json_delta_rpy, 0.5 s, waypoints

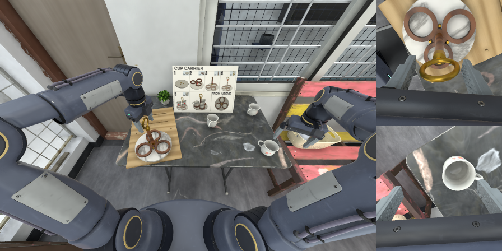R 372 -455 436, 0 0 -100, 42 91 0, 110. L 434 190 479, 0 0 -100, 93 -37 0, 67. Base. Head 0 48. Camera 51 -1 897, 67 0 -75, 0 -100 0

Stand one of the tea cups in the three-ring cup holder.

{"right": {"position": {"x": 0.1, "y": -0.1, "z": 0.0}}, "left": {"position": {"x": -0.2, "y": 0.2, "z": 10.7}, "grip": 0.82}, "base": {"forward": 0.0, "left": 0.1, "turn_left": 0.0}, "head": {"pan": 0.1, "tilt": 0.0}}
